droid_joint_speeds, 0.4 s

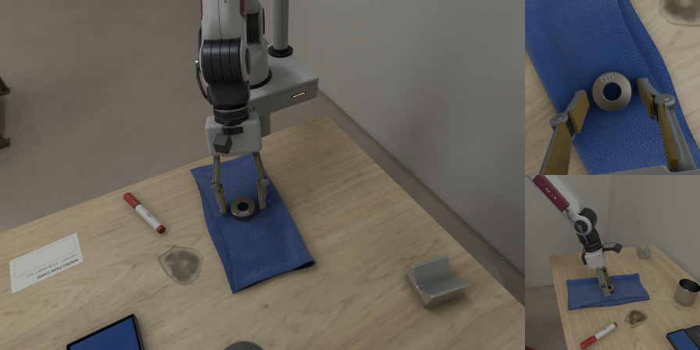R joints 27 24 111 6 26 -11, 521 -239 934, 32 -12 -94, -35 -94 0, 69. Camera 932 -378 1492, -61 28 -74, 45 89 -3

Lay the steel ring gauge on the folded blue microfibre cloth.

[0.01, -0.20, 0.01, -0.03, 0.19, 0.02, 0.37]
